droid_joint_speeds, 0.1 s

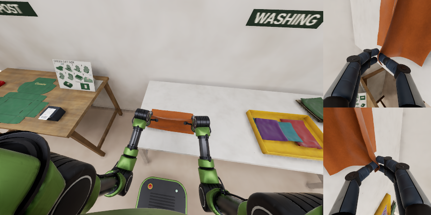R joints -8 1 108 -2 -96 9, 597 -173 116, 80 -2 -60, 60 -2 80, 0, tips 0 -6 146, 12 6 147, -12 6 148. L joints -6 1 108 -1 -96 4, 598 172 114, 80 -3 -60, -60 2 -80, 0, tips 0 9 147, 12 -4 148, -12 -5 148. Torso joints 642. Base. Head 8 52. Camera 108 11 861, 61 9 -79, 14 -99 0

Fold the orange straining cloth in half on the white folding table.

[0.00, 0.13, -0.25, -0.01, 0.04, 0.00, 1.00, 0.000, 0.000, 0.000, 0.000, 0.000, 0.000, 0.000, 0.000, 0.000, 0.03, 0.14, -0.27, 0.04, 0.05, -0.01, 1.00, 0.000, 0.000, 0.000, 0.000, 0.000, 0.000, 0.000, 0.000, 0.000, 0.000, 0.000, 0.000, 0.00, 0.00, 0.00]
